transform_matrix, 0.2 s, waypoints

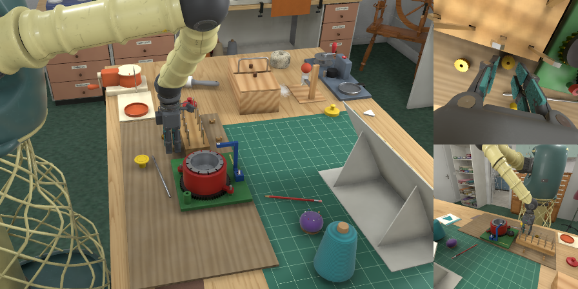R 545 -93 42, 0 0 -100, -18 -98 0, 35. Base. Camera 218 -1276 919, 31 75 -58, 92 -38 0
matrix: 0.984 -0.177 -0.003 0.545 -0.177 -0.984 -0.002 -0.093 -0.003 0.002 -1.000 0.042; gripper: 0.035
base: 0.000 0.000 0.000

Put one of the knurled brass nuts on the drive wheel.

matrix: 0.984 -0.177 -0.002 0.545 -0.177 -0.984 -0.001 -0.093 -0.002 0.001 -1.000 0.033
